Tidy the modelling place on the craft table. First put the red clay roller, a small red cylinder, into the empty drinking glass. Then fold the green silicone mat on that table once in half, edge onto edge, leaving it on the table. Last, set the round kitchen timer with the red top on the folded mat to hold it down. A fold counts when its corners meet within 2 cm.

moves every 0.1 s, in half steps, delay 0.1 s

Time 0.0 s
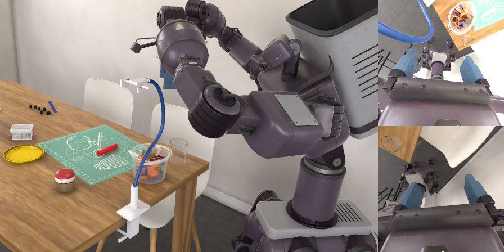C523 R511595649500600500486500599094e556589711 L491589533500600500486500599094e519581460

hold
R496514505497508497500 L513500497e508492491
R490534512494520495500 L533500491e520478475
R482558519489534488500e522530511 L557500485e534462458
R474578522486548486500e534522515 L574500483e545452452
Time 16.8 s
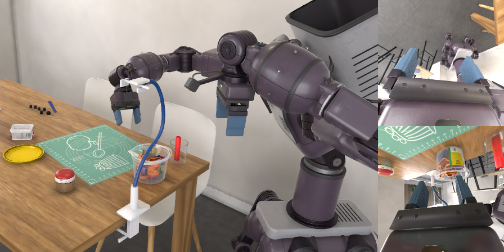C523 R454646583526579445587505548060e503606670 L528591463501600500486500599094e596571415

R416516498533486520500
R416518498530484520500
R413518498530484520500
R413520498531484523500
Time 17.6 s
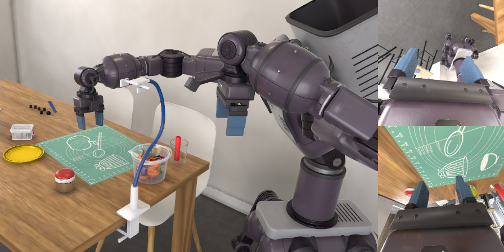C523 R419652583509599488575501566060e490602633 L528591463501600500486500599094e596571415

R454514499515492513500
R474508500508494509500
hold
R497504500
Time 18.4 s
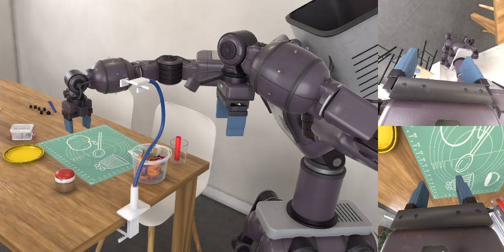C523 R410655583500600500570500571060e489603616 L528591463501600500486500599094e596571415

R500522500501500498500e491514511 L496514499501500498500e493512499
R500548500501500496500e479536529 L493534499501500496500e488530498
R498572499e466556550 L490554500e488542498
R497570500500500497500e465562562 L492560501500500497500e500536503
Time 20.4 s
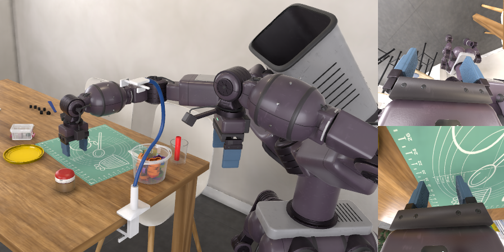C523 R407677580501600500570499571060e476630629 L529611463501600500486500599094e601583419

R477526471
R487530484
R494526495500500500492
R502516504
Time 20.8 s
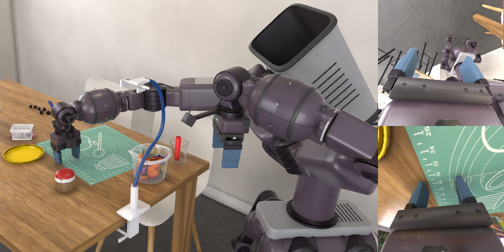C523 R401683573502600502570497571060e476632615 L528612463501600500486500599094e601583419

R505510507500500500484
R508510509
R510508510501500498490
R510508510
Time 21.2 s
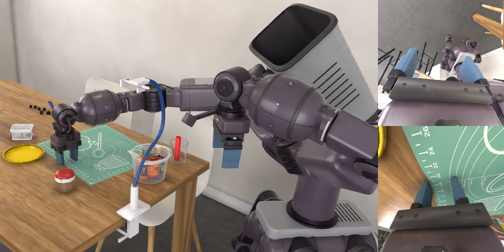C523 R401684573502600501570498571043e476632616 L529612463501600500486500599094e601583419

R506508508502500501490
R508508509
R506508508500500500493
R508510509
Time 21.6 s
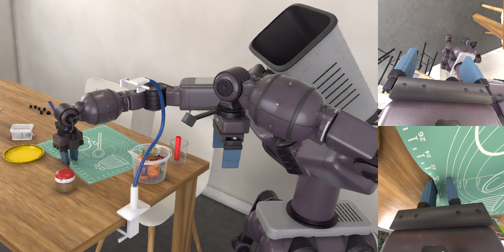C523 R403684575501600502570498571024e476632620 L529612463501600500486500599094e601583419

R506510508500500500492
R510510510
R508510509500500500494
R511510512501500498494
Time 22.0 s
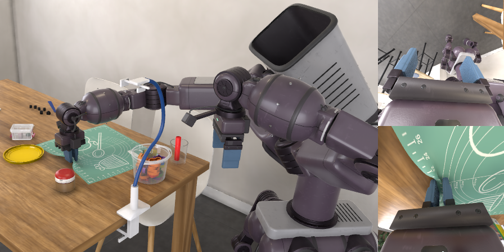C523 R404684576501600502570498571011e476632623 L529612463501600500486500599094e601583419

R510510513
R508510512
hold
hold
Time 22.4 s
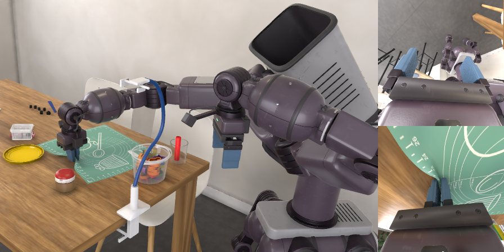C523 R406684578502600501570498571006e476633627 L529612463501600500486500599094e601583419

R502510504
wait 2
R505502507496500505500
R507494511491500511500
R510482516482500519500
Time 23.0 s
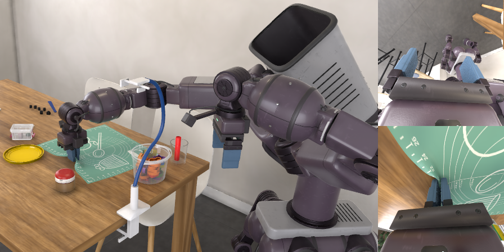C523 R406684578501600501570499571004e476633628 L528612463501600500486500599094e601583419

R514470517477500522500
R517464520471500525500
R522464523471500525500
R532466534470500527500
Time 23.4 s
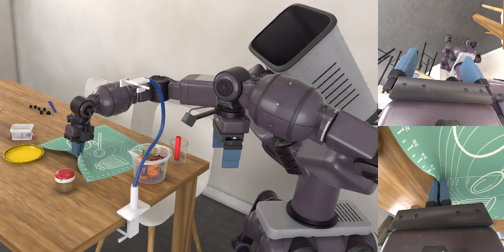C523 R408679581486598486569520570002e480632646 L529611463501600500486500599094e601583419

R546466545473500527500
R561474561477500522500
R571482571482500516500
R576494578
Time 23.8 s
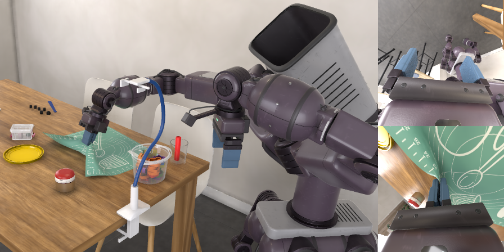C523 R417672590468589469563545564002e490631669 L528611463501600500486500599094e601583419

R576502578
R569514573505498494500
R562522567509498489500
R554528557514500486500
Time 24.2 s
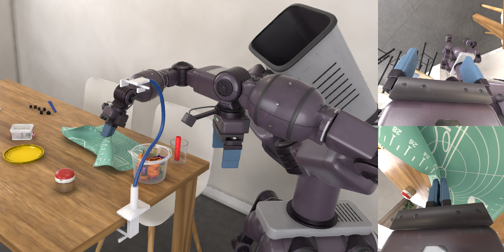C523 R432672606466588466562548562002e504626687 L529611463501600500486500599094e601583419

R549528551517500483500
R542524543516500484500
R533522535511500486500e515484513
R519514521508500491500
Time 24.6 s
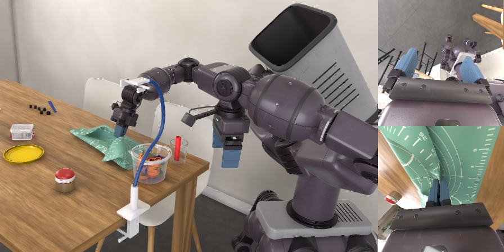C523 R441677615474593474565537566002e511622693 L528611463501600500486500599094e601583419

R506504508
hold
R500500500
hold
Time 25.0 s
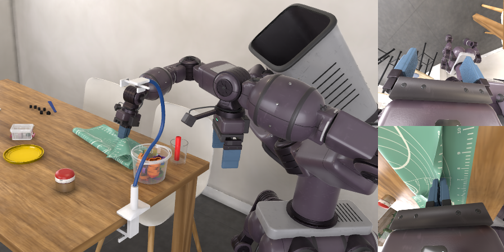C523 R445679619479595478567531568002e512621693 L528612463501600500486500599094e601583419

hold
hold
hold
hold
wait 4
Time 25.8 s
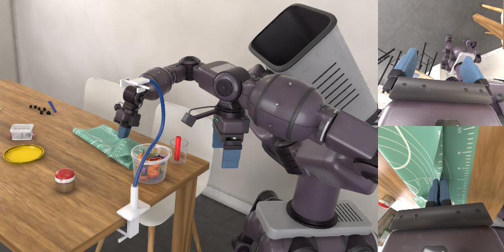C523 R445679619479595478567531568002e511621693 L528612463501600500486500599094e601583419

hold
hold
hold
hold
hold
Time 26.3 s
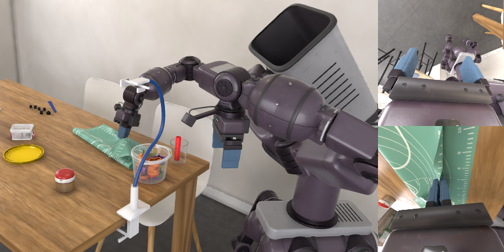C523 R445679619479595478567531568002e511621693 L528612463501600500486500599094e601583419

hold
hold
hold
hold
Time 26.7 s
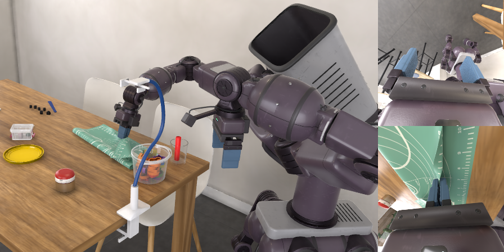C523 R445679619479595478567531568002e511621693 L528612463501600500486500599094e601583419

hold
hold
hold
hold
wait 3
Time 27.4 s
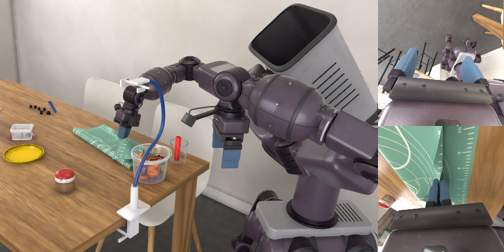C523 R445679619479595478567531568002e511621693 L528612463501600500486500599094e601583419

hold
hold
hold
hold
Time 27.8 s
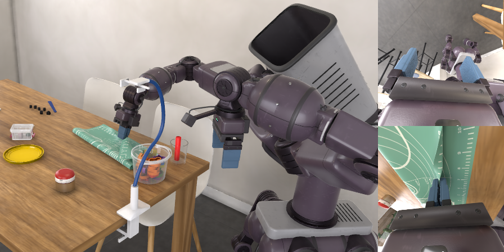C523 R445679619479595478567531568002e511621693 L528612463501600500486500599094e601583419

hold
hold
hold
hold
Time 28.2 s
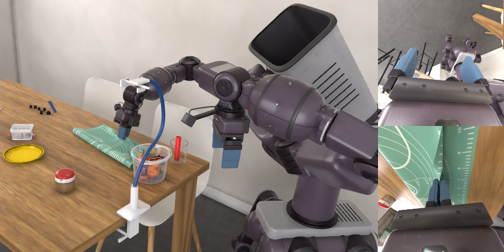C523 R445679619479595478567531568002e511621693 L528612463501600500486500599094e601583419

hold
hold
hold
hold
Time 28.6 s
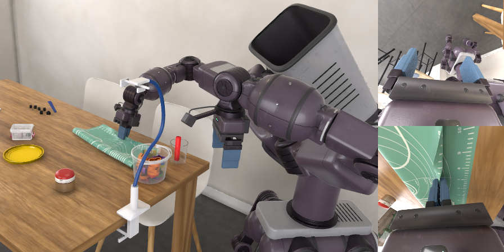C523 R445679619479595478567531568002e511621693 L528612463501600500486500599094e601583419

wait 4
R500500500500500500527
hold
hold
hold
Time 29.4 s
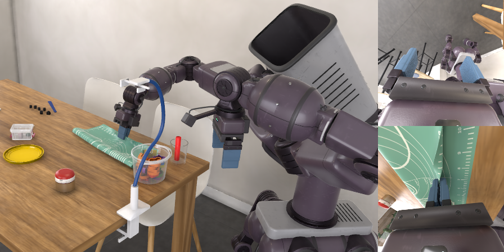C523 R445679619479595478567531568008e511621693 L528612463501600500486500599094e601583419

hold
hold
R502498501
R510490510507500495500
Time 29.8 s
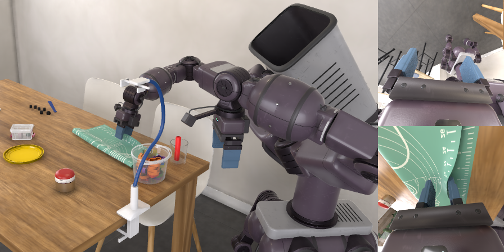C523 R445679619479595478567531568029e511621693 L528612463501600500486500599094e601583419

R519480521512500489500
R527466527516500484500
R528456529520500483500
R514436517521500481500
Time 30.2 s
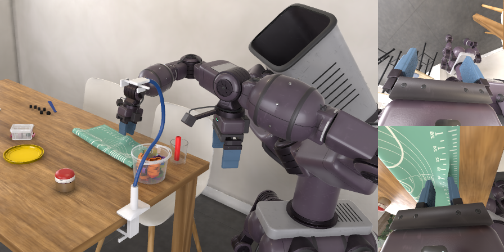C523 R449674623486598486569519570029e512619694 L528612463501600500486500599094e601583419

R502424504519500480500
R492428494516500484500
R492446491512500489500
R495470493
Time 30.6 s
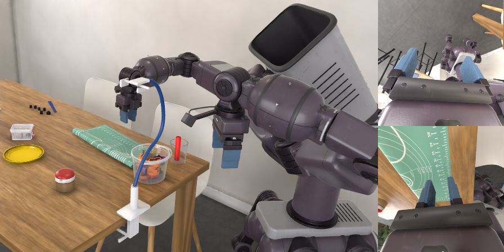C523 R450660624498600498570503571029e509616691 L528612463501600500486500599094e601583419

hold
R500500500501500498500
hold
hold
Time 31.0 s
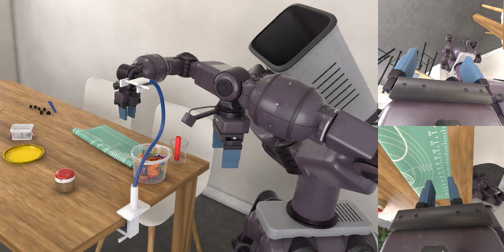C523 R449657623500600500570500571029e506616689 L528612463501600500486500599094e601583419

R491496480502498501500
R482490456502494504500
R469486428502488504500e450510448
R463486413503486505540e440508432
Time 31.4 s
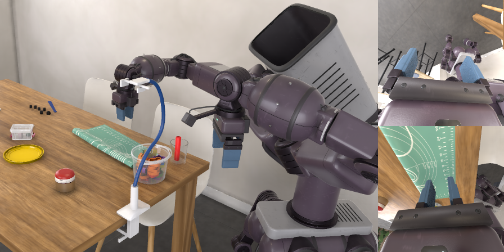C523 R447656618499600501568500573029e503617685 L528612463501600500486500599094e601583419

R459486399503484505540e434508417
R457490395503484505540
R457494395503484505540
R457498395505482507540
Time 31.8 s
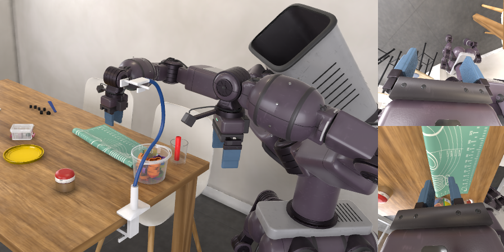C523 R438654597496600503559500580039e490619670 L528612463501600500486500599094e601583419

R457502395504482508540 L500500500
R456504393502482507533
R456510396502484507500
R457514395502484507500
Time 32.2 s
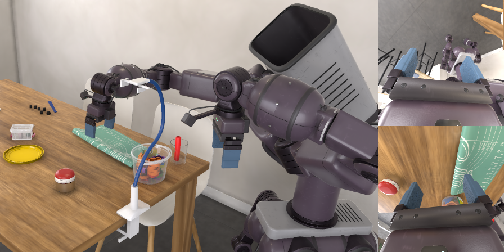C523 R429654576491599505549500587094e480621649 L528612463501600500486500599094e601583419

R457518395504482508500
R456520396504482508500
R456524396502484507500
R456528399502484507500
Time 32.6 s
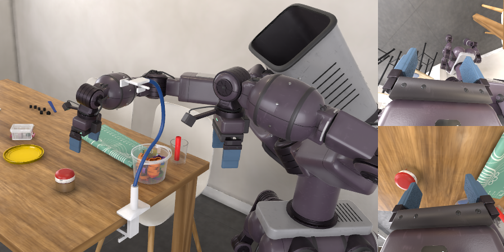C523 R420657554486599506538500592094e475622626 L528612463501600500486500599094e601583419

R459532402502484507500
R463530410502484507500
R469526428502488507500
R475520448501492506500
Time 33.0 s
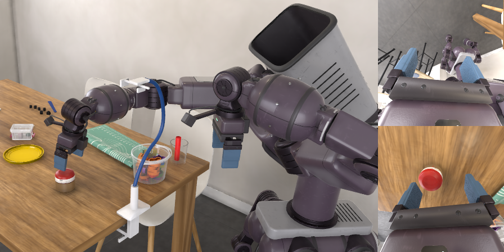C523 R412663535482598506528499596094e477623601 L528612463501600500486500599094e601583419

R488512474
R494506492
hold
hold
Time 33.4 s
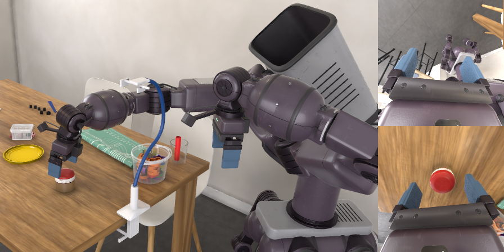C523 R410665530480598506526500597094e480624589 L528612463501600500486500599094e601583419

R500518500
R502536501
R502554501
R499560502
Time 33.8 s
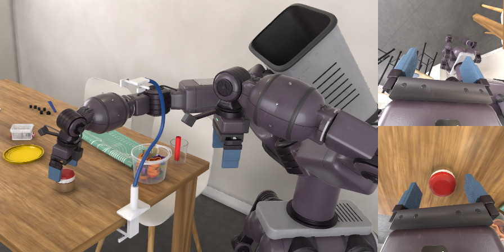C523 R410670530480598506526500597094e480625590 L528612463501600500486500599094e601583419

R500554500500498500500
R502542501
R500522500
R500508500
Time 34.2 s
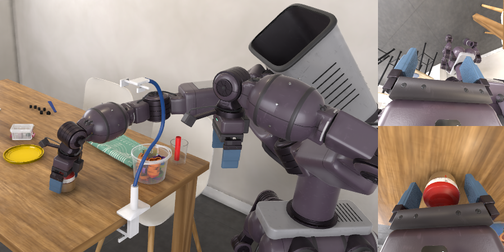C523 R410680530480598505525500597094e480631589 L528612463501600500486500599094e601583419

hold
hold
R500502500500500500460
R500500500500500500460
R500500500500500500460
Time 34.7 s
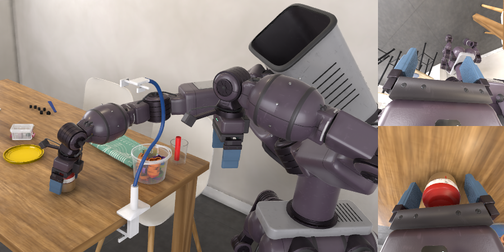C523 R410681530480598505525500597094e480631589 L528612463501600500486500599094e601583419

hold
R500500500500500500460
R500500500500500500460
R500500500500500500460
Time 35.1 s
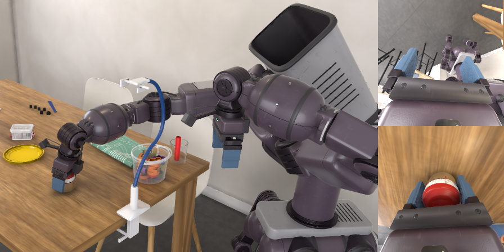C523 R410681530480598505525500597061e480631589 L528612463501600500486500599094e601583419

R500500500500500500490
R500496500500500500490
R502478501500500500490
R503454505
R510432529
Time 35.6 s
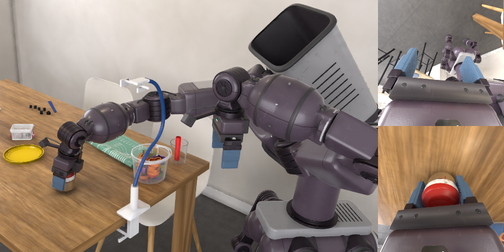C523 R410678530480598505525500597061e480631590 L528612463501600500486500599094e601583419

R519430555
R528454585
R535482602
R538498611
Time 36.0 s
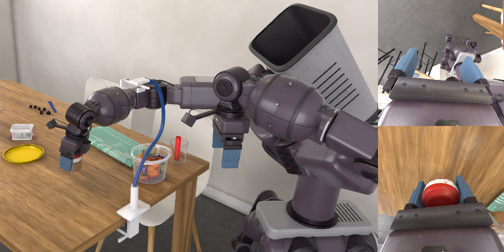C523 R415667543479598505525500597061e476625606 L528612463501600500486500599094e601583419

R539500613
R540500611
R540500611
R539498610
